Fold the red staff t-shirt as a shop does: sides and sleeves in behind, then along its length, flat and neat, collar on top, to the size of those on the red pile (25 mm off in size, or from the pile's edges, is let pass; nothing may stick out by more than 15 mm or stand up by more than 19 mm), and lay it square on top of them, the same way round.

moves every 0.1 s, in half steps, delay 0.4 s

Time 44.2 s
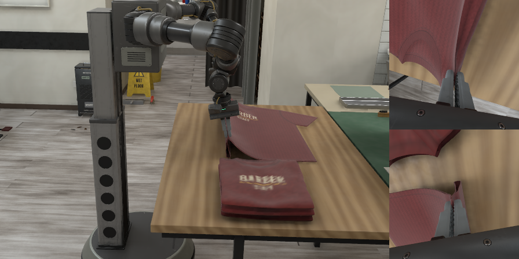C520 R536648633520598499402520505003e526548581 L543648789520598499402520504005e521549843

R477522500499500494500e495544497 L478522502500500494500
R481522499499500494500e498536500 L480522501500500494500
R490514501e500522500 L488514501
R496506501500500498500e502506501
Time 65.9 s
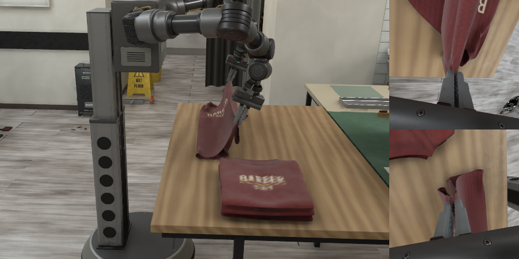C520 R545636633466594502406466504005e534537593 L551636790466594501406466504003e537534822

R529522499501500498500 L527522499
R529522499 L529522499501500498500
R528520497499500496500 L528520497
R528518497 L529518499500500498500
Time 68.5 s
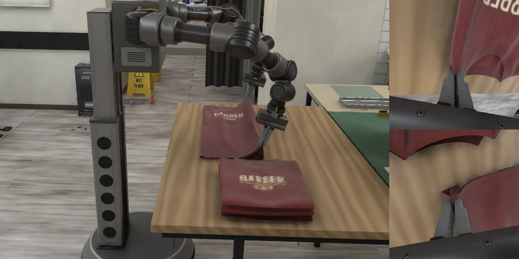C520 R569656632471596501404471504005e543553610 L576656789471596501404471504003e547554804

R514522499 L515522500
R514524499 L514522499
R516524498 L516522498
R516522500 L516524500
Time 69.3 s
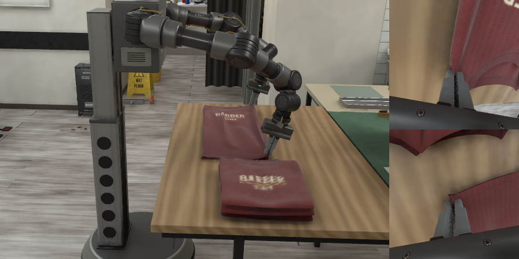C520 R576666631473596501404473504005e544564618 L582666788472596501404472504003e549564793

hold
hold
hold
L502500500
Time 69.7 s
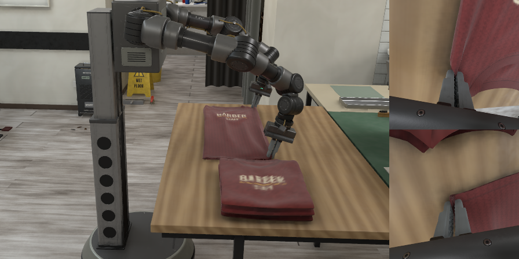C520 R578668631473596501404473504005e545567623 L584668788472596501404472504003e549567789

R502500501500500500515 L506498499500500498515
R502498501500500500512 L505496497500500500514
R502494501500500500527 L503494497502500500529
R504492501 L503492497
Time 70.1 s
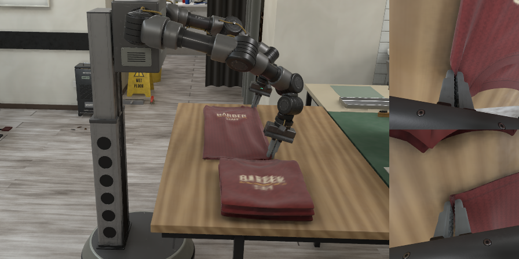C520 R578668631473596501404473504005e545567623 L584668788472596501404472504003e549568789

R506488500500500500517 L506488499500500500522
R510482499501500496500 L508484500499500496500
R512478499500500492507 L512478499500500492514
R512472499499500488500 L515470500499500488500
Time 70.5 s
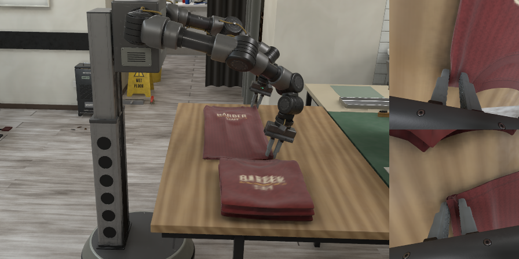C520 R579668632473596501404473504021e545566623 L585668788472596501404472504017e550567788

R511464501499500486509 L512464499499500488509
R508456500500500484500 L508456500498500484500
R504450501500500484508 L502450500499500482508
R496444507499500482500 L494442493499500480500
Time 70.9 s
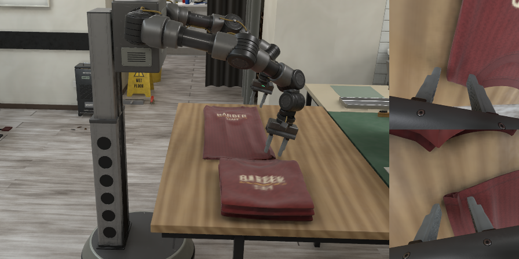C520 R581665631475597501403475504045e545563621 L587665787475597501403475504046e550564790

R488440517499500482505 L487440483499500482505
R482438527500500484500 L479440474498500484500
R482444534500500485500 L478444469499500486500
R487466524500500492500 L484466477
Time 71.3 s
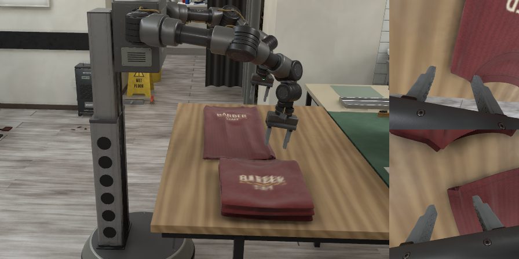C520 R583656632487599501401487504062e543555610 L589656787487599501401487504063e548554802

R494488510 L494488491
hold
hold
hold
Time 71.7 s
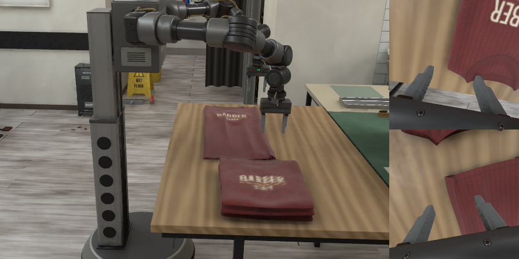C520 R579643637500600500400500504067e539546601 L585643782499600500400499504068e543544814

hold
hold
hold
hold
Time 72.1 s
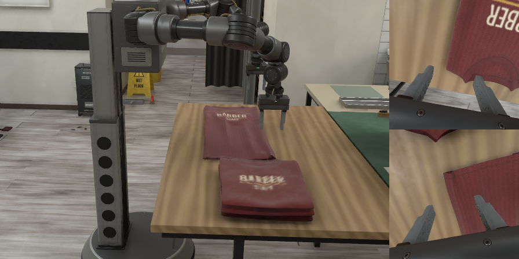C520 R579642638500600500400500504067e539545600 L585642781500600500400500504068e542543815

R491504513500492500500 L499504486500492500500
R480506528500484500500 L495506472500484500500
R471508538500478500500 L495508462500478500500
R469510541500474500500 L494510460500474500500
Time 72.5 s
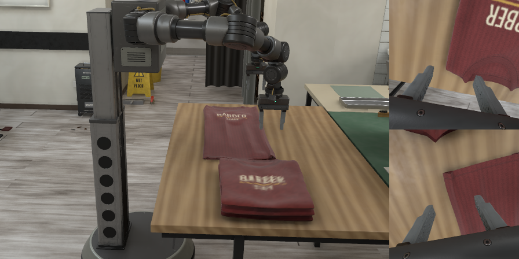C520 R579642638500600500400500504067e539545600 L585642781500600500400500504068e542543814

R466512546500470500500e509498520 L495512456500472500500
R463512551500468500500 L496512450500470500500
R460512555500466500500 L495512446500466500500
R457514558500466500500 L492512444500464500500
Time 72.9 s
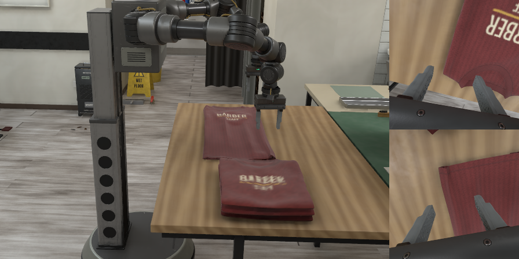C520 R575643643500600500400500495067e540546602 L584643777500600500400500494068e544544812

R455514559500464500500 L494514442500464500500
R454514563500462502500 L493516440500462500500
R455514565500460502500 L495514437500462498500
R453516566500460500504 L493516438500460500504
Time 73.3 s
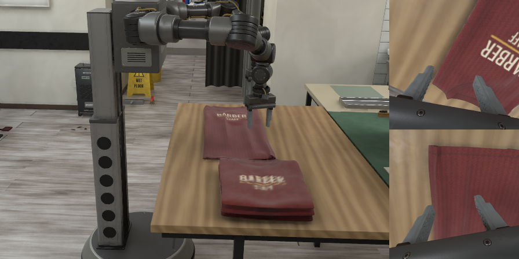C520 R568646653501600500404501472067e542546607 L583646766500600500404500472068e546548806

R451516566500460500500e515508560 L492514436500460500500
R451516566500460500497e514508564 L492516434500460500500
R453514566500460500500e510510564 L494514436500460500500
R453514566502460500500e508514564 L492516436500460500500
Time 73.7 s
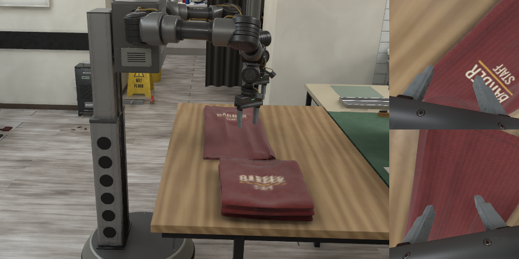C520 R558649667500600500415500447067e545548616 L582649754500600500415500447068e549553797

R453514568502460500500 L494514436500460498500
R452516564500462502500 L491516438500462500500
R456512563500462500500 L495512439500462500500
R457514558500464500500 L494514444500464500503
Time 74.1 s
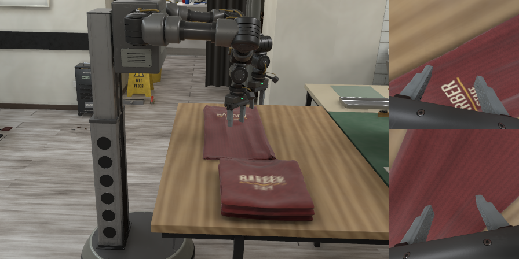C520 R548652680500600500435500424068e548551629 L580652740500600500435500424072e551558787

R458514556500466500500 L493514446500466498500
R462512553500468500504 L493512448500468498496
R465510548500472500500 L495510454500472500500
R466510546500474500500 L495508456500474500500
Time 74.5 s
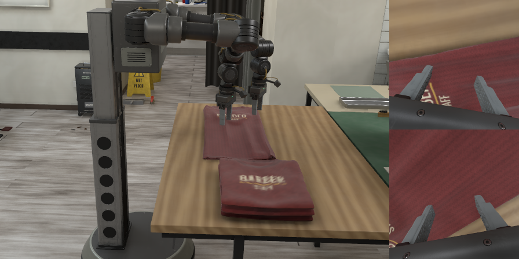C520 R538655694500600500459500409068e548554643 L579655727500600500459500409072e552563775

R472508538500476500497 L497508462500476500500
R477508533502480500500 L496510468500480500500
R484514518502488500500 L498514482
R493520506e495510514 L500518494
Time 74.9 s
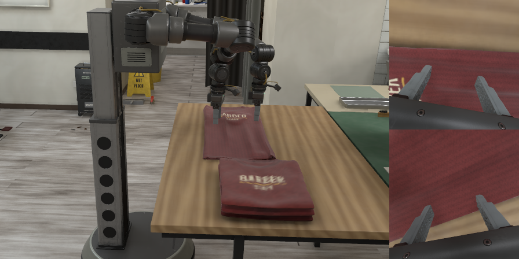C520 R530658705500600500481500402072e547556656 L578658716500600500482500402071e551567765

R500524500e497514505 L502524500
R502528501e496532499 L500530500
R500532500e495546489 L498532500
R500530498500500500500e495542489 L500530500
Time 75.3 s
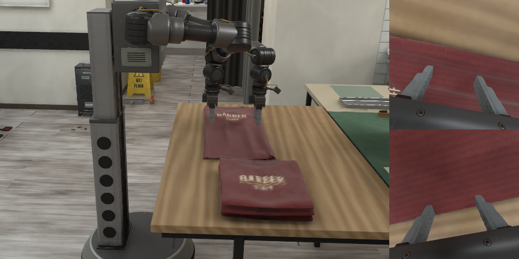C520 R525660712500600501495501400069e545559664 L577660710500600500495500400070e550569758

R500526498 L500526500
R500522500 L500522500
L500512500
hold
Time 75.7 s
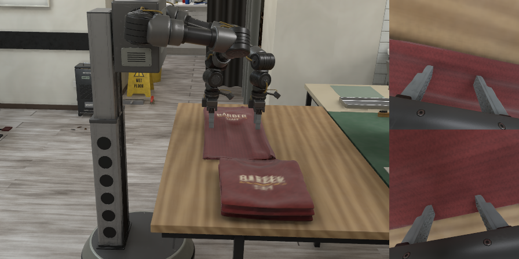C520 R525666712500600501495501400069e545565664 L577666710500600500495500400070e548573757

L500504500500498500500
L500504500
hold
hold
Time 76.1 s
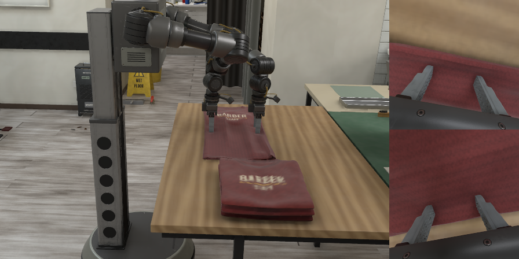C520 R525670712500600500496500400069e544569663 L577670710500600500495500400070e548575755

R501504504500500500496 L500504502500500500496
R500504506500500500490 L501504504500500500490
R500504506500500502490 L500504506
R499504504500500502497 L500504506500500500492
R500504506 L500504506
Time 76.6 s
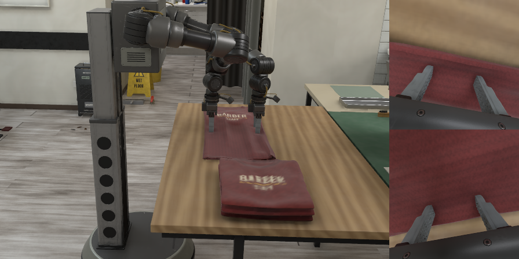C520 R525670712500600500496500400069e544569663 L577670710500600500496500400070e548575755

R500504506500500500495 L500504506500500502497
R500504506 L500504508
R500504506500500500495 L500504508500500500495
R500504506 L500504508
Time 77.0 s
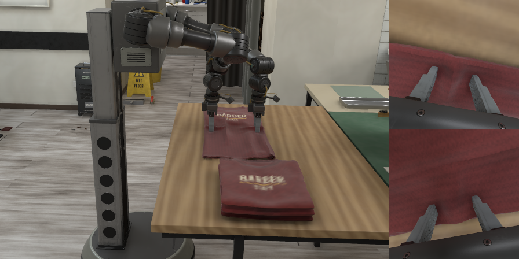C520 R525670713500600500496500400057e544569664 L577670710501600500495500400055e548575757

R500504506500500500496 L502504508500500500496
R500504506 L502504508
R501504506500500500495 L500504508500500500495
R502504508 L500504508
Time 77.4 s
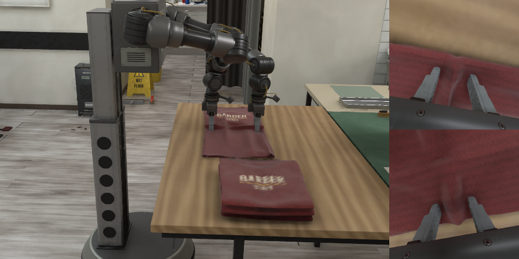C520 R525670714500600500496500400047e543569665 L577670711500600500495500400048e548575758

R500504506500500502496 L500504508500500502496
R500504506
R500504506500502500495 L500504506502500500495
R500504506 L500504508
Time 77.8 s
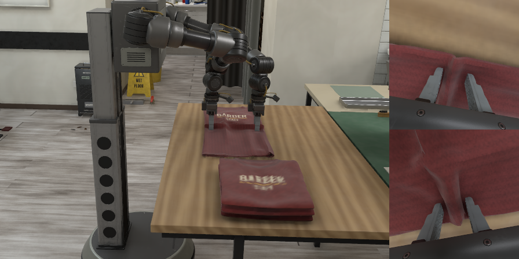C520 R525670715500600500496500400038e543569666 L577670712501600500495500400039e548575759

R500504506500500500496 L500506508500500500496
R500504506 L502506508
R500504506500500500495e499512494 L502504508500500502495
R501504506 L500504508
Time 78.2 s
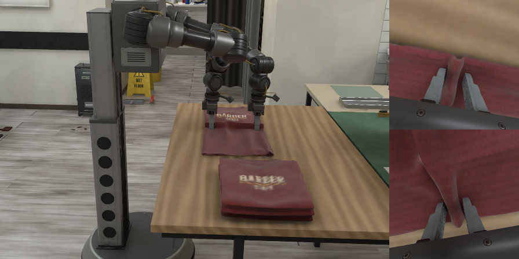C520 R525670716500600500496500400029e543569667 L577670713501600500495500400030e548575760

R501504504500500502496 L500506508500500500495
R501504506 L500504508
R501504506500500500495 L500504508500500500496
R500504506 L500506508
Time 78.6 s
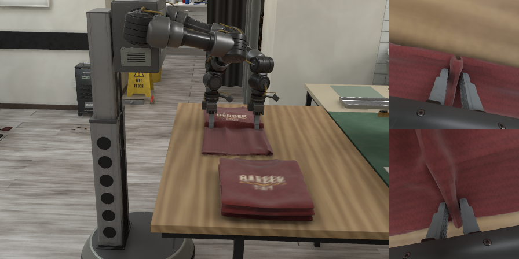C520 R525670717500600500496500400021e542570668 L577670714500600500495500400022e548575761

R500504506500500500496 L502506508500500500496
R500504506 L500504508
R501504506 L500504508
hold
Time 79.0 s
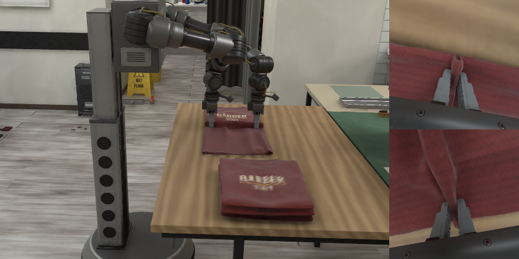C520 R525670718500600500496500400013e542571668 L577670715501600500495500400014e549575762

hold
R500504502502500500497 L501504504502498501497
hold
hold
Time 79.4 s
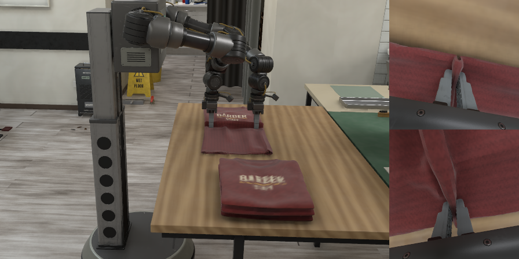C520 R525670719500600500496500400009e542571669 L577670716501600499495499400010e549575763

hold
hold
hold
hold
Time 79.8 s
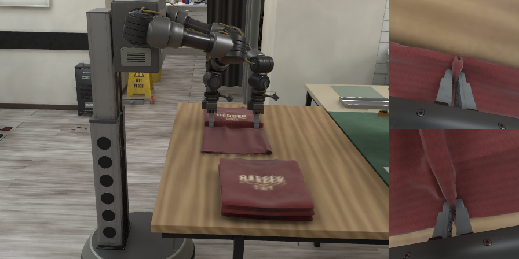C520 R525670719500600501496501400008e542571668 L577670716500600500496500400008e549575763

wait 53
R500498506 L502498508
R499490511 L501490512502500500500
R500482515502500501500 L502484516
R500476516504500501500 L501476514504500499500
R500474515504500499500 L500474515504500501500
R500472515504500499500 L500472515504500501500
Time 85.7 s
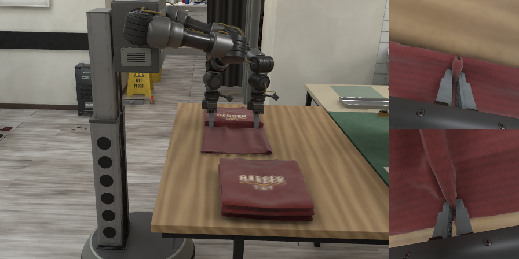C520 R525669720500600501496501400008e542571669 L577669717500600500496500400008e549575763

R500470516504500499500 L502470516504500501500e508468506
R502468518504500501500 L502466518506500500500e509456502
R500464516506500500500 L502464516506500500500e507452502
R499462513506500500500 L500462515506500500500e508452498
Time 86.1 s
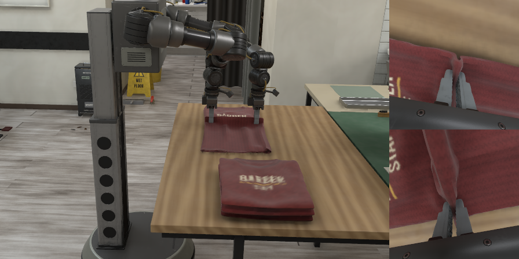C520 R525665723500600503496503400008e542568669 L578665720500600503496503400008e550572766

R499460513506500499500 L499460513506500500500e506450499
R499458513506500499500 L499458511506500500500e505448495
R499456511506500500500 L501456510508500500500e504446491
R500454508506500500500e505468488 L500452508508500500500e501446489
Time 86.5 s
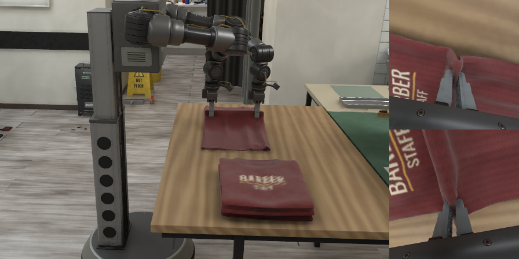C520 R526657726500600507496507400008e543564669 L578658724500600506496506400008e551564767

R500452508508500500500 L498450509508500500500e499442486
R498448509508500500500 L498448509508500500500e499436486
R494452508508500500500 L494452508508500500500e496450484
R496450507508500500500 L498448507508500500500e494450485
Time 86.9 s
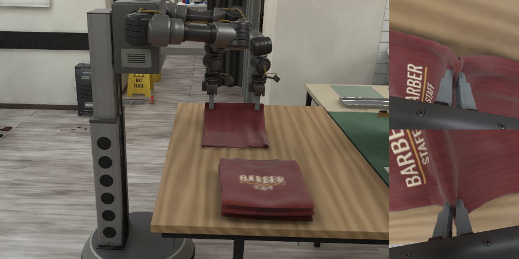C520 R525649729500599512496512401008e544558668 L578649726501599511496511401008e553553766

R500448506508500500500 L498448507508500500500e492444484
R499448504508500500500 L497448505510500499500
R496450501508500500500 L496448501510500499500
R496450499506500500500 L496448499508500500500e489456480
